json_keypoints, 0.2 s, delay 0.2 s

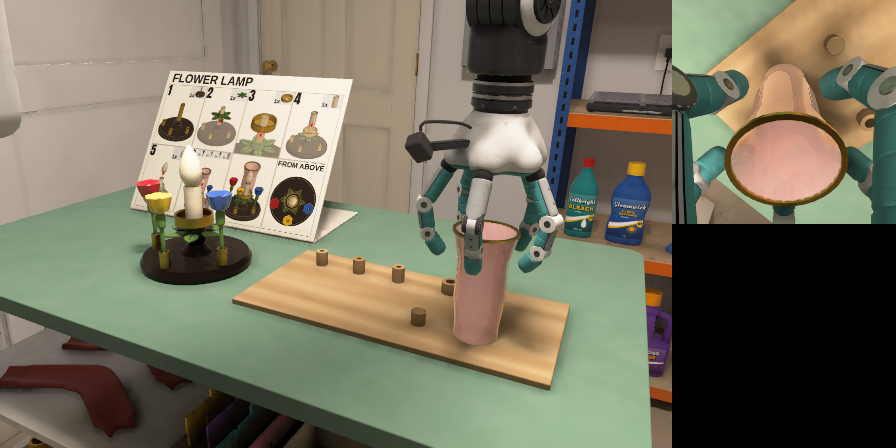R 569 -278 120, 0 0 -100, 100 -9 0, 84, tips 0 -50 147, 48 -16 147, 29 40 146, -29 40 146, -47 -16 147. Base. Camera -17 -339 338, 87 36 -33, 38 -92 1
{"arm": {"points": [568.3, -278.1, 240.4, 517.1, -272.9, 120.2, 620.5, -282.3, 120.6], "thumb": [0.0, -49.9, 146.9], "index": [47.7, -15.7, 146.7], "middle": [29.5, 40.3, 146.4], "ring": [-29.4, 40.3, 146.4], "little": [-47.2, -15.5, 146.8]}, "base": [0.0, 0.0, 0.000]}

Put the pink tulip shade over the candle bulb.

{"arm": {"points": [568.0, -277.8, 240.4, 520.3, -273.1, 120.2, 616.8, -281.8, 120.7], "thumb": [0.0, -44.9, 146.9], "index": [42.7, -13.7, 146.7], "middle": [26.5, 36.3, 146.4], "ring": [-26.4, 36.3, 146.4], "little": [-42.2, -13.5, 146.8]}}
